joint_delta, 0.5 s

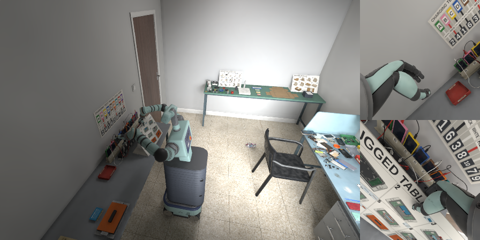R joints 87 65 -49 109 128 -130 111, 494 -201 1018, -35 -4 -94, 93 -9 -34, 0, tips 13 32 104, 17 43 106, 4 44 105. L joints 37 132 2 121 115 -56 64, 466 306 1204, 35 0 -94, -94 0 -35, 28, tips 13 -19 104, 18 -60 105, 4 -60 105. Torso joints 187. Base. Camera -239 1272 2147, 18 -81 -55, -98 -21 -1

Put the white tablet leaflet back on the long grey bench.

R500500500501500500501517t500489500i501514500m500510500 L501500500500500500500500t500500500i500499500m500500500 B500500500
